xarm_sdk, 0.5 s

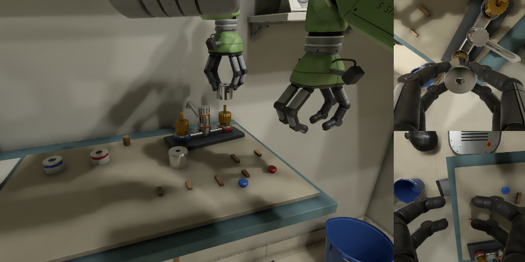R 344 -138 137, 0 0 -100, 0 100 0, 35, tips 19 -26 131, 18 25 131, -18 24 130, -18 -25 131. L 616 -57 172, -1 0 -100, 77 64 -1, 26, tips 19 22 146, 18 -21 146, -18 -23 146, -18 24 146. Base. Camera -35 187 336, 89 -21 -41, -24 -97 -3
right.set_servo_cartesian([344.4, -138.4, 136.7, 180.0, 0.0, -179.9])
right.set_gripper_position(236)
right.move_thumb(18.9, -25.8, 131.2)
right.move_index(18.4, 25.3, 131.0)
right.move_middle(-18.4, 24.4, 130.1)
right.move_ring(-18.4, -25.1, 130.8)
left.set_servo_cartesian([616.0, -56.7, 171.5, -179.5, -0.7, 130.1])
left.set_gripper_position(178)
left.move_thumb(19.0, 21.8, 145.8)
left.move_index(18.4, -20.6, 145.6)
left.move_middle(-18.4, -23.2, 145.9)
left.move_ring(-18.4, 24.0, 146.2)
base.move(0.0, 0.0, 0.0)

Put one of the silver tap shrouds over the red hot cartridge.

right.set_servo_cartesian([344.5, -138.3, 136.6, 180.0, -0.1, -179.9])
right.set_gripper_position(238)
right.move_thumb(18.9, -25.7, 131.2)
right.move_index(18.4, 25.1, 130.9)
right.move_middle(-18.4, 23.9, 130.0)
right.move_ring(-18.4, -25.4, 130.9)
left.set_servo_cartesian([620.5, -59.3, 160.9, -179.9, -0.1, 130.1])
left.set_gripper_position(78)
left.move_thumb(18.1, 17.9, 144.9)
left.move_index(19.4, -13.7, 143.7)
left.move_middle(-17.4, -13.7, 143.0)
left.move_ring(-17.4, 14.1, 143.2)
base.move(0.1, 0.0, 0.0)
